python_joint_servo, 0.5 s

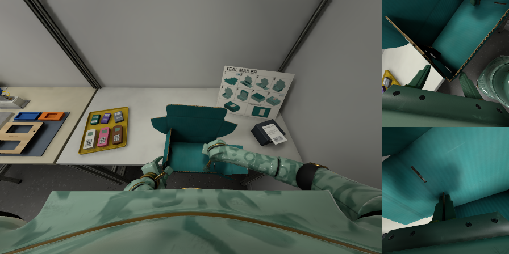R joints 28 27 -76 97 39 -90 116, 356 -114 879, 36 -5 -93, 28 96 5, 3. L joints -40 -8 -14 127 6 -54 125, 259 124 953, 64 -15 -76, -75 -35 -56, 70. Torso joints 523. Base. Head 0 57. Camera 88 1 1548, 54 0 -84, 0 -100 0
right.servo_j([0.488, 0.470, -1.318, 1.697, 0.673, -1.571, 2.024])
right.gripper.move(0.003)
left.servo_j([-0.705, -0.139, -0.237, 2.211, 0.104, -0.946, 2.188])
left.gripper.move(0.070)
torso.move(0.523)
base.move(0.000, 0.000, 0.000)
head.move(-0.002, 1.000)

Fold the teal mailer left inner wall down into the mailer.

right.servo_j([0.490, 0.437, -1.331, 1.647, 0.692, -1.601, 2.014])
right.gripper.move(0.000)
left.servo_j([-0.686, -0.049, -0.209, 2.224, 0.222, -0.949, 2.165])
